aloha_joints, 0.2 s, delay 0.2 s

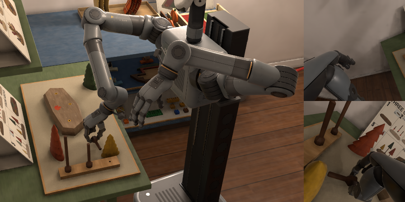R joints 98 44 -106 113 -127 67 -67, 475 -34 46, 0 1 -100, 99 -17 0, 8, tips 14 30 122, 25 63 124, 6 45 63, -13 42 57. L joints 67 130 -29 140 109 -75 58, 416 315 417, 0 0 -100, -96 -27 0, 96, tips 17 13 122, 29 -106 123, 6 -107 125, -18 -107 121. Torso joints 627. Camera 964 1304 1297, -40 -70 -59, -89 46 5
[1.165, 2.266, -0.513, 2.437, 1.905, -1.313, 1.018, 1.00, 0.017, 0.013, 0.122, 0.029, -0.106, 0.123, 0.006, -0.107, 0.125, -0.018, -0.107, 0.121, 1.708, 0.763, -1.853, 1.970, -2.217, 1.173, -1.162, 0.08, 0.014, 0.030, 0.122, 0.025, 0.063, 0.124, 0.006, 0.045, 0.063, -0.013, 0.042, 0.057, 0.627]

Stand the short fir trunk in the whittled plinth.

[1.165, 2.266, -0.513, 2.438, 1.905, -1.313, 1.018, 1.00, 0.017, 0.013, 0.122, 0.029, -0.106, 0.123, 0.006, -0.107, 0.125, -0.018, -0.107, 0.121, 1.712, 0.871, -1.890, 2.124, -2.260, 1.228, -1.056, 0.00, 0.022, 0.056, 0.112, 0.023, 0.039, 0.113, 0.006, 0.045, 0.063, -0.013, 0.042, 0.057, 0.627]
